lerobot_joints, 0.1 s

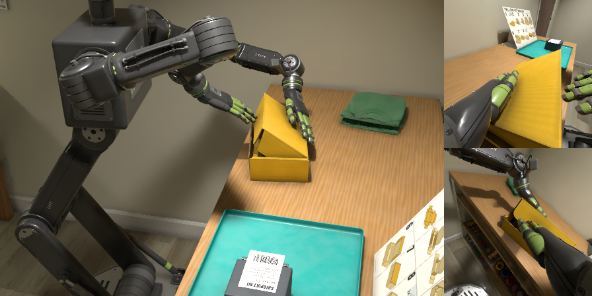R joints 111 -3 -116 127 52 -68 130, 300 99 952, -6 13 -99, 96 29 -2, 30, tips 56 104 74, 27 143 97, 4 154 100, -18 145 98, -40 123 85. L joints 52 44 -57 79 -69 65 164, 482 148 905, -46 -43 -78, -70 71 2, 30, tips 56 -104 74, 27 -144 96, 4 -153 102, -17 -143 100, -39 -121 88. Torso joints 445. Base. Camera 529 -1366 1732, -13 85 -50, 99 14 -2
{"right_j1.pos": 110.7, "right_j2.pos": -2.9, "right_j3.pos": -115.7, "right_j4.pos": 127.3, "right_j5.pos": 51.9, "right_j6.pos": -67.5, "right_j7.pos": 130.0, "right_grip.pos": 31, "right_thumb_x.pos": 55.6, "right_thumb_y.pos": 103.6, "right_thumb_z.pos": 74.3, "right_index_x.pos": 27.1, "right_index_y.pos": 143.2, "right_index_z.pos": 96.9, "right_middle_x.pos": 4.1, "right_middle_y.pos": 154.5, "right_middle_z.pos": 100.2, "right_ring_x.pos": -17.9, "right_ring_y.pos": 145.0, "right_ring_z.pos": 97.6, "right_little_x.pos": -40.0, "right_little_y.pos": 122.7, "right_little_z.pos": 84.7, "left_j1.pos": 52.3, "left_j2.pos": 44.4, "left_j3.pos": -57.4, "left_j4.pos": 78.5, "left_j5.pos": -69.3, "left_j6.pos": 65.4, "left_j7.pos": 163.9, "left_grip.pos": 31, "left_thumb_x.pos": 55.6, "left_thumb_y.pos": -103.6, "left_thumb_z.pos": 73.8, "left_index_x.pos": 26.7, "left_index_y.pos": -144.0, "left_index_z.pos": 96.3, "left_middle_x.pos": 4.4, "left_middle_y.pos": -152.9, "left_middle_z.pos": 102.3, "left_ring_x.pos": -17.4, "left_ring_y.pos": -143.3, "left_ring_z.pos": 99.8, "left_little_x.pos": -39.2, "left_little_y.pos": -121.2, "left_little_z.pos": 87.6, "t1.pos": 444.7, "forward.pos": 0.0, "left.pos": 0.0, "turn_left.pos": 0.0}

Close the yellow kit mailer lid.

{"right_j1.pos": 108.4, "right_j2.pos": -2.5, "right_j3.pos": -115.3, "right_j4.pos": 127.0, "right_j5.pos": 51.0, "right_j6.pos": -69.7, "right_j7.pos": 128.8, "right_grip.pos": 31, "right_thumb_x.pos": 55.9, "right_thumb_y.pos": 103.3, "right_thumb_z.pos": 74.6, "right_index_x.pos": 27.1, "right_index_y.pos": 143.2, "right_index_z.pos": 96.8, "right_middle_x.pos": 2.4, "right_middle_y.pos": 153.2, "right_middle_z.pos": 101.6, "right_ring_x.pos": -17.9, "right_ring_y.pos": 145.1, "right_ring_z.pos": 97.6, "right_little_x.pos": -39.9, "right_little_y.pos": 122.7, "right_little_z.pos": 84.7, "left_j1.pos": 51.8, "left_j2.pos": 44.1, "left_j3.pos": -56.3, "left_j4.pos": 78.6, "left_j5.pos": -70.1, "left_j6.pos": 66.2, "left_j7.pos": 164.3, "left_grip.pos": 31, "left_thumb_x.pos": 54.9, "left_thumb_y.pos": -104.0, "left_thumb_z.pos": 74.3, "left_index_x.pos": 26.7, "left_index_y.pos": -142.2, "left_index_z.pos": 98.7, "left_middle_x.pos": 4.4, "left_middle_y.pos": -152.8, "left_middle_z.pos": 102.6, "left_ring_x.pos": -17.6, "left_ring_y.pos": -145.6, "left_ring_z.pos": 96.4, "left_little_x.pos": -39.4, "left_little_y.pos": -122.5, "left_little_z.pos": 84.3, "t1.pos": 442.4, "forward.pos": -0.1, "left.pos": 0.1, "turn_left.pos": 0.0}
